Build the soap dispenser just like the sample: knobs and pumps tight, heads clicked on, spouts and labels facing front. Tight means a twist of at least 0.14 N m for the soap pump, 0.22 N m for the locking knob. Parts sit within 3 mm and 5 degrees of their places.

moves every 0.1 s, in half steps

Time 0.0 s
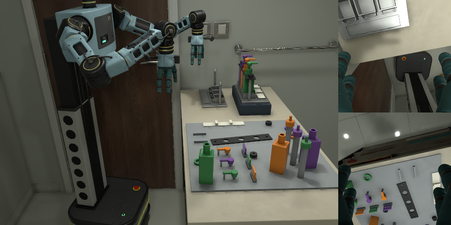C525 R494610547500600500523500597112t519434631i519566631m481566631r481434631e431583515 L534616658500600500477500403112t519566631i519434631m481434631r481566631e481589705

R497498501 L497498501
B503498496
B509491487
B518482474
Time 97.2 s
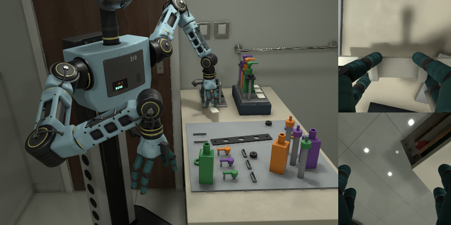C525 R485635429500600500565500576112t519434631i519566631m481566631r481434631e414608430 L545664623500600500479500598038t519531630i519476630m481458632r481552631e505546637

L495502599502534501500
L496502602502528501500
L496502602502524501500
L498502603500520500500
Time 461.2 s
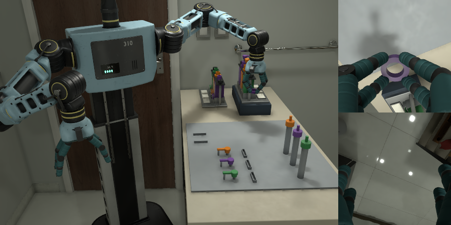C525 R438620428500600500590500544112t519434631i519566631m481566631r481434631e371593458 L589627572500600499410500543013t519513630i519484631m481484630r481518631e538554623

B496498564
B496498571
B496498574
B496498574
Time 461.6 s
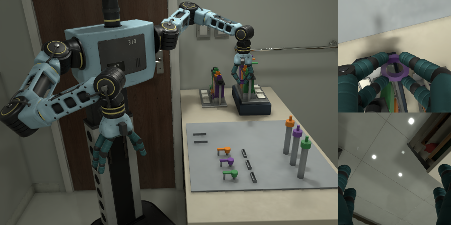C525 R461620431500600500580500560112t519434631i519566631m481566631r481434631e392593447 L583627600500600499403500526013t519513630i519484631m481484630r481518631e521554643

B496498571
B496498564
B497499555
B497499543
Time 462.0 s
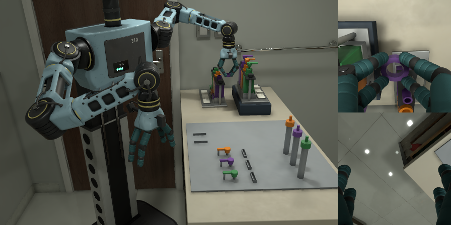C525 R485620440500600500566500575112t519434631i519566631m481566631r481434631e413593441 L570627631500600499400500505013t519513630i519484631m481484630r481518631e502554658

B498499529
B499500513
hold
hold
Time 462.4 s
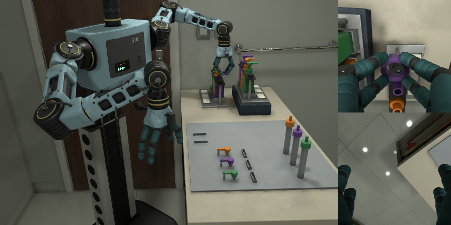C525 R489620442500600500563500577112t519434631i519566631m481566631r481434631e419593441 L567627636500600499400500501013t519513630i519484631m481484630r481518631e496554662

hold
hold
L496500509
L494500519
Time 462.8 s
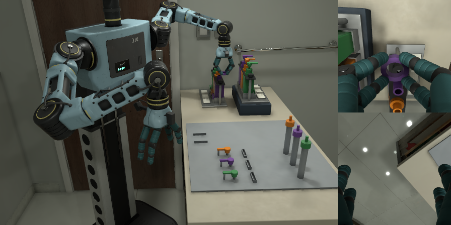C525 R489620442500600500563500577112t519434631i519566631m481566631r481434631e418593441 L567628636500600499400500502013t519513630i519484631m481484630r481518631e496554662

L496502533
L495502545
L493502560
L492502570
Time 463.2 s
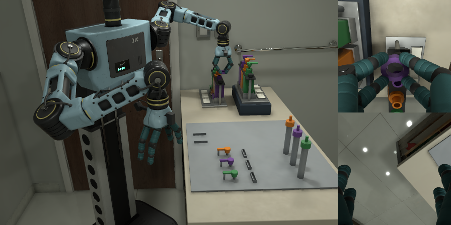C525 R489620442500600500563500577112t519434631i519566631m481566631r481434631e418593441 L566628644500600499400500502013t519513630i519484631m481484630r481518631e494553662

L491504576
L491506576r500489496
L490518563
L490526546
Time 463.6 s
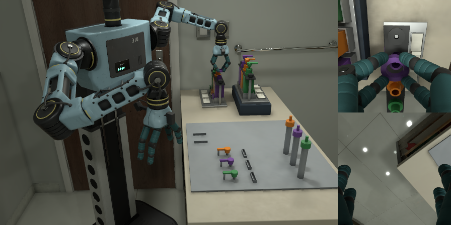C525 R489620442500600500563500577112t519434631i519566631m481566631r481434631e418593441 L565630656500600499400500501013t519513630i519484631m481484630r481518630e491553662

L492532525
L494528510
L497518503
hold
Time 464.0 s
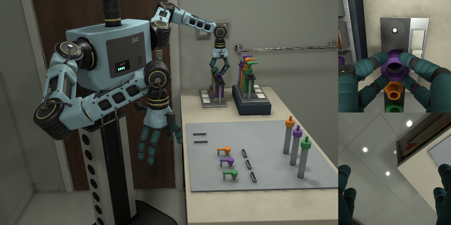C525 R489620442500600500563500577112t519434631i519566631m481566631r481434631e418593441 L565635658500600499400500501013t519513630i519484631m481484630r481518630e492554663

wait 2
L496500499
L498504499
L499506497
L499506497
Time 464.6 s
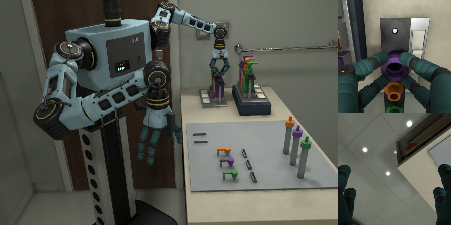C525 R489620442500600500563500577112t519434631i519566631m481566631r481434631e418593441 L565636658500600499400500502013t519513630i519484631m481484630r481518630e492554663

hold
hold
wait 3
L497500501
hold
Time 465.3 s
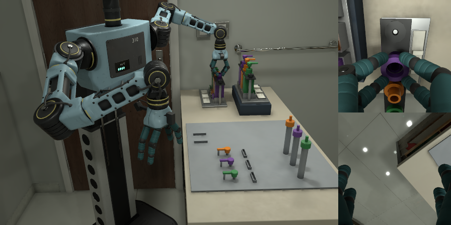C525 R489620442500600500563500577112t519434631i519566631m481566631r481434631e418593441 L565636658500600499400500501013t519513630i519484631m481484630r481518630e493555662

L498502499
L498502499
L498502499
L498502499
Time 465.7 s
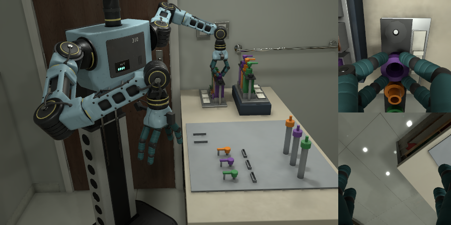C525 R489620442500600500563500577112t519434631i519566631m481566631r481434631e418593441 L565637658500600499400500502013t519513630i519484631m481484630r481518630e493555663

L496502499
L496502499
L496502500
L497502501
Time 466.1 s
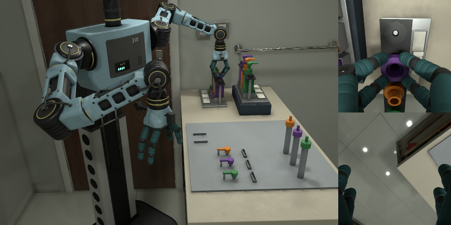C525 R489620442500600500563500577112t519434631i519566631m481566631r481434631e418593441 L565638658500600499400500502013t519513630i519484631m481484630r481518630e493555663

L497502501
L498504499
L496508499
L496510499
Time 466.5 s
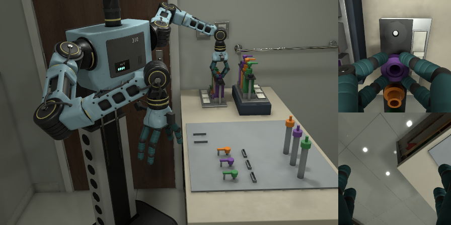C525 R489620442500600500563500577112t519434631i519566631m481566631r481434631e418593441 L565639658500600499400500502013t519513630i519484631m481484630r481518630e493555663

L496510500
L496510500
L497510501
L498510499
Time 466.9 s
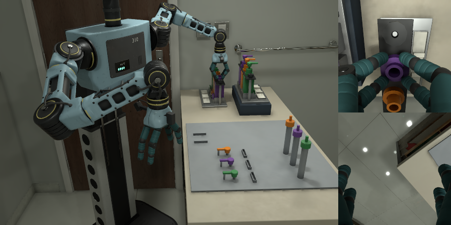C525 R489620442500600500563500577112t519434631i519566631m481566631r481434631e418593441 L565641658500600499400500501013t519513630i519484631m481484630r481518630e494555663

L498510499
L498510499
L498510499
L498508499
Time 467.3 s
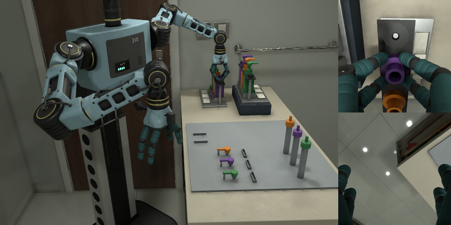C525 R489620442500600500563500577112t519434631i519566631m481566631r481434631e418593441 L565643658500600499400500502013t519513630i519484631m481484630r481518630e495556663

L496506499
L496504500
L497502501
L498498499
L498498499
hold
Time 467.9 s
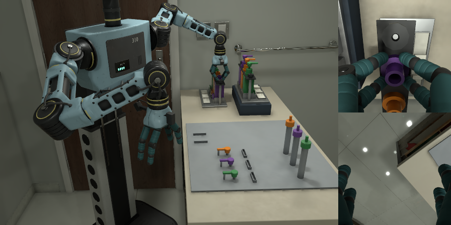C525 R489620442500600500563500577112t519434631i519566631m481566631r481434631e418593441 L565644658500600499400500502013t519513630i519484631m481484630r481517630e495556662

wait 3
Lm500505498r500490496
L497498501t500499499i500504498m500502499r500495498
Lt500501500i500499500m500499500r500501500
Lt500503500i500497500m500498500r500502500
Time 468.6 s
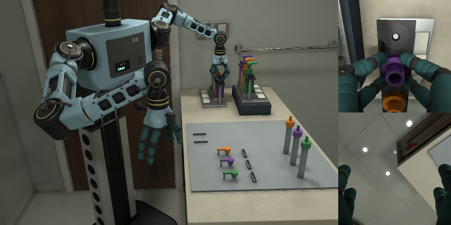C525 R489620442500600500563500577112t519434631i519566631m481566631r481434631e418593441 L565644658500600499400500502014t519513630i519483631m481484630r481518630e495556662

Lt500505500i500496500m500496500r500504500
Lt500513500i500490500m500489500r500511500
Lt500513500i500489500m500488500r500512500
Lt500509500i500493500m500493500r500506500
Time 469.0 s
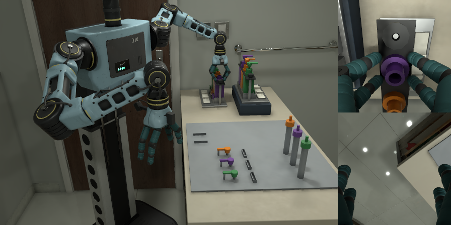C525 R489620442500600500563500577112t519434631i519566631m481566631r481434631e418593441 L565644658500600499400500502036t519526630i519474631m481474631r481528631e495556662

Lt500503500r500501500
Lr500498500
Li500501500
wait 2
L496488500
L496474500
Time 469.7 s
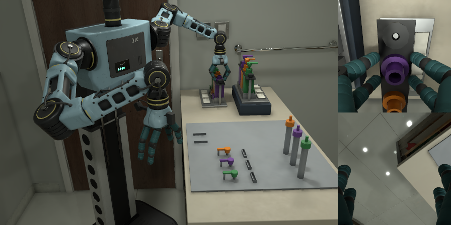C525 R489620442500600500563500577112t519434631i519566631m481566631r481434631e418593441 L565643658500600499400500502038t519527630i519473631m481473631r481528631e495556662

L496458500
L495446496
L498440478
L500442457
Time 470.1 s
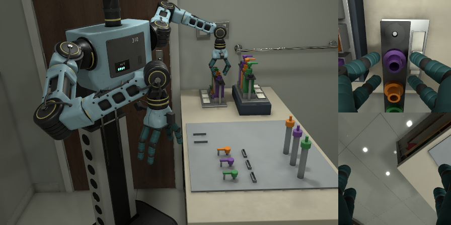C525 R489620442500600500563500577112t519434631i519566631m481566631r481434631e418593441 L565634656501600499400501501038t519527630i519473631m481473631r481527631e492554662

L504454435
L506470421
L507482419
L505488427
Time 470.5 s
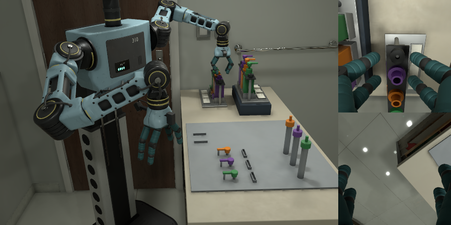C525 R489620442500600500563500577112t519434631i519566631m481566631r481434631e418593441 L566629645500600500400500502038t519527630i519473631m481473631r481527631e494552662

L502490441
L501494455
L498496471
hold
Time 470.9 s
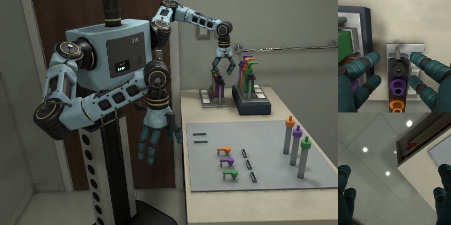C525 R489620442500600500563500577112t519434631i519566631m481566631r481434631e418593441 L567628636500600500400500502038t519527630i519473631m481473631r481527631e497552661

hold
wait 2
B500500497
B501500487
B502500472
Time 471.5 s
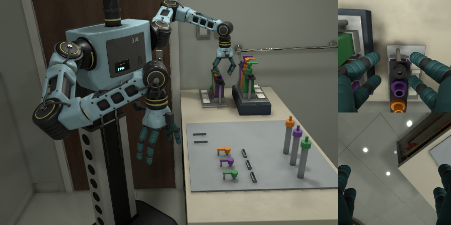C525 R487620441500600500564500576112t519434631i519566631m481566631r481434631e417593441 L568628634500600499400500503038t519527630i519473631m481473631r481527631e498552660

B503501458
B503501446
B504501436
B504501429
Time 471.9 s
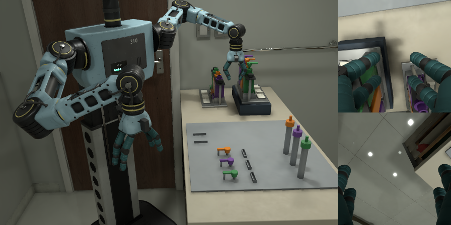C525 R470620434500600500575500566112t519434631i519566631m481566631r481434631e400593444 L579628612500600499402500518038t519527630i519473631m481473631r481527631e514552649

B504501426
B504501426
B505501428
B504501434
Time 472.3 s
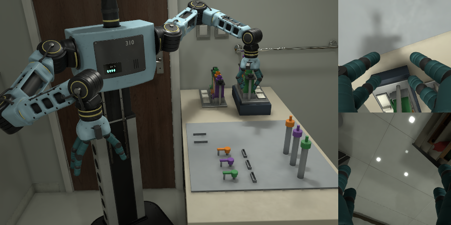C525 R443620428500600500588500548112t519434631i519566631m481566631r481434631e377593454 L588628579500600499408500539038t519527630i519473631m481473631r481527631e533552629

B504500443
B503500454
B502500467
B501500482
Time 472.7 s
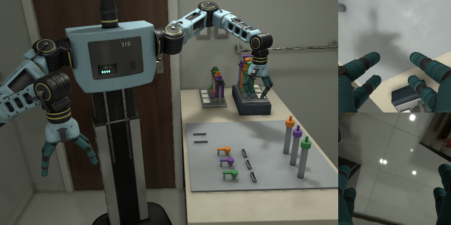C525 R426620427500600500593500536112t519434631i519566631m481566631r481434631e364593462 L590628558500600500414500551038t519527630i519473631m481473631r481527631e542552614

hold
hold
hold
hold
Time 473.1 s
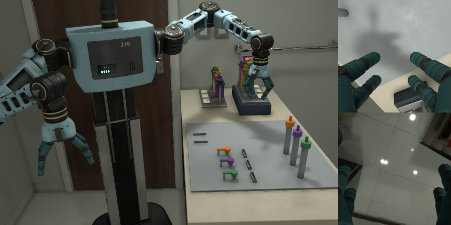C525 R424620428500600500594500534112t519434631i519566631m481566631r481434631e363593463 L590628555500600499415500552038t519527630i519473631m481473631r481527631e543552612

hold
hold
L499498493500494500500
L503496482500488500500
L506496468500482500500
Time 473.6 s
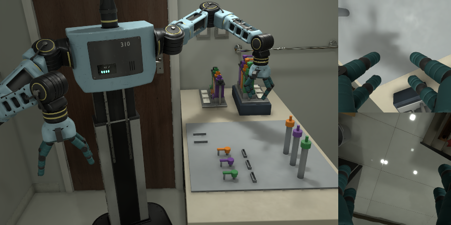C525 R424620428500600500594500534112t519434631i519566631m481566631r481434631e363593463 L590628554500600499413500550038t519527630i519473631m481473631r481527631e544552612

L509496456500474500500
L510494442500466500500
L513492430498460499500
L515492424499456497500
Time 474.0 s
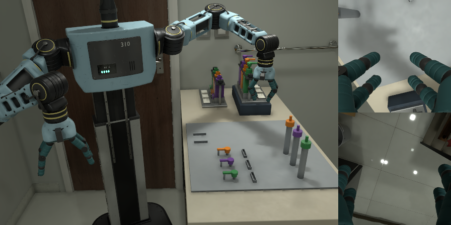C525 R424620428500600500594500534112t519434631i519566631m481566631r481434631e363593463 L592627545500600500406500534038t519527630i519473631m481473631r481527631e550554606

L517494425501454498500
L520494424501454498500
L519494426498454499500
L517494425498454499500
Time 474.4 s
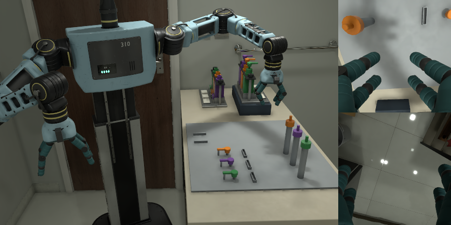C525 R424620428500600500594500534112t519434631i519566631m481566631r481434631e363593463 L596626532500600500400500507038t519527630i519473631m481473631r481527631e558558597

L515494424498454499500
L517494425501454498500
L517496425499454497500
L520496424499454497500
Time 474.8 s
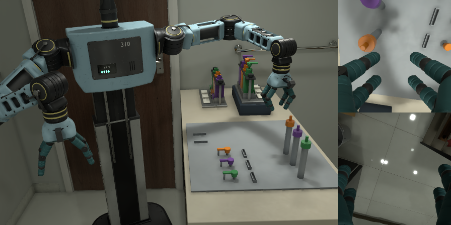C525 R424620428500600500594500534112t519434631i519566631m481566631r481434631e363593463 L599626519500600500402500480038t519527630i519473631m481473631r481527631e564564587

L518496421499454497500
L518494423501454498500
L516492422499454497500
L515492424499454497500
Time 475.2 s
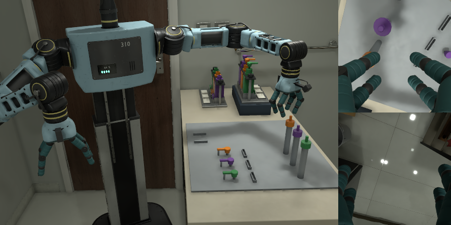C525 R424620428500600500594500534112t519434631i519566631m481566631r481434631e363593463 L603625506500600500411500454038t519527630i519473631m481473631r481527631e568570574

L518492423499454497500
L520494424499454497500
L522498423501454498500e498514402
L527504420501454498500e491508393
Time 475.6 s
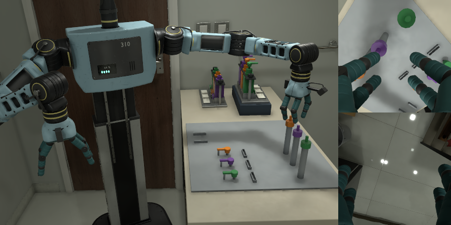C525 R424620428500600500594500534112t519434631i519566631m481566631r481434631e363594463 L606625492500600500427500432038t519527630i519473631m481473631r481527631e568575559

L532508420499454497500e483506386
L528522434499462497500
L522538451499472497500
L513546473500484496500
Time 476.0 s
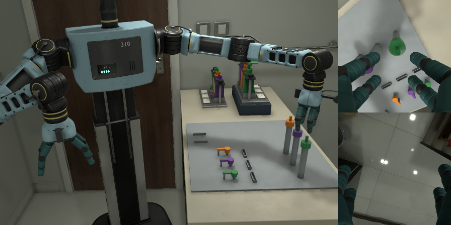C525 R424620427500600500594500534112t519434631i519566631m481566631r481434631e362593463 L611628480499600500445500417038t519527630i519473631m481473631r481527631e565576541

L507544488
L503530499
L499514502
hold
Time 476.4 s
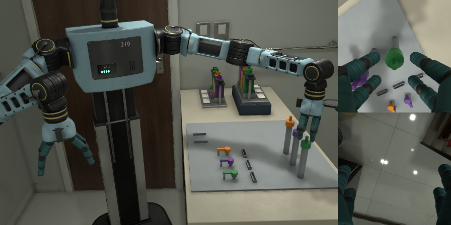C525 R424620428500600500594500534112t519434631i519566631m481566631r481434631e362593463 L613634478501600500448501415038t519527630i519473631m481473631r481527631e564578538

hold
hold
L499504504t499496500i500505500m500504500r500496500
L499510504499500502500
